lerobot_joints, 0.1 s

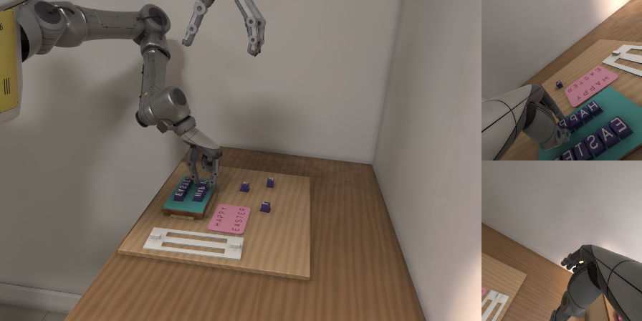R joints 103 40 -57 84 -108 98 -118, 630 6 1322, 0 0 -100, 100 0 0, 104, tips 9 -10 133, 25 112 135, 7 113 135, -11 113 131. L joints 48 86 -92 132 11 -55 102, 498 361 901, -1 0 -100, -99 -14 1, 6, tips 16 -35 134, 17 -66 136, 7 -48 68, -11 -46 60. Torso joints 783. Base. Camera 901 -885 1431, -22 92 -33, 96 27 9
{"right_j1.pos": 103.0, "right_j2.pos": 39.8, "right_j3.pos": -56.5, "right_j4.pos": 83.9, "right_j5.pos": -108.2, "right_j6.pos": 97.9, "right_j7.pos": -117.6, "right_grip.pos": 100, "right_thumb_x.pos": 8.8, "right_thumb_y.pos": -9.9, "right_thumb_z.pos": 133.1, "right_index_x.pos": 24.9, "right_index_y.pos": 112.2, "right_index_z.pos": 134.9, "right_middle_x.pos": 6.5, "right_middle_y.pos": 112.7, "right_middle_z.pos": 135.3, "right_ring_x.pos": -11.4, "right_ring_y.pos": 113.1, "right_ring_z.pos": 131.4, "left_j1.pos": 48.1, "left_j2.pos": 86.0, "left_j3.pos": -92.1, "left_j4.pos": 132.4, "left_j5.pos": 11.0, "left_j6.pos": -54.9, "left_j7.pos": 102.4, "left_grip.pos": 6, "left_thumb_x.pos": 16.0, "left_thumb_y.pos": -35.1, "left_thumb_z.pos": 134.0, "left_index_x.pos": 17.1, "left_index_y.pos": -66.2, "left_index_z.pos": 135.7, "left_middle_x.pos": 7.4, "left_middle_y.pos": -48.5, "left_middle_z.pos": 67.6, "left_ring_x.pos": -10.7, "left_ring_y.pos": -46.2, "left_ring_z.pos": 60.3, "t1.pos": 782.7, "forward.pos": 0.0, "left.pos": 0.0, "turn_left.pos": 0.0}

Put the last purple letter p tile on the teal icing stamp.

{"right_j1.pos": 103.0, "right_j2.pos": 39.8, "right_j3.pos": -56.5, "right_j4.pos": 83.9, "right_j5.pos": -108.2, "right_j6.pos": 97.9, "right_j7.pos": -117.6, "right_grip.pos": 100, "right_thumb_x.pos": 8.8, "right_thumb_y.pos": -9.9, "right_thumb_z.pos": 133.1, "right_index_x.pos": 24.9, "right_index_y.pos": 112.2, "right_index_z.pos": 134.9, "right_middle_x.pos": 6.5, "right_middle_y.pos": 112.7, "right_middle_z.pos": 135.4, "right_ring_x.pos": -11.4, "right_ring_y.pos": 113.0, "right_ring_z.pos": 131.4, "left_j1.pos": 47.9, "left_j2.pos": 85.8, "left_j3.pos": -92.1, "left_j4.pos": 132.3, "left_j5.pos": 10.7, "left_j6.pos": -54.9, "left_j7.pos": 102.6, "left_grip.pos": 0, "left_thumb_x.pos": 16.0, "left_thumb_y.pos": -46.1, "left_thumb_z.pos": 131.0, "left_index_x.pos": 18.5, "left_index_y.pos": -54.9, "left_index_z.pos": 132.1, "left_middle_x.pos": 7.4, "left_middle_y.pos": -48.0, "left_middle_z.pos": 68.4, "left_ring_x.pos": -10.7, "left_ring_y.pos": -45.4, "left_ring_z.pos": 61.0, "t1.pos": 782.8, "forward.pos": 0.0, "left.pos": 0.0, "turn_left.pos": 0.0}
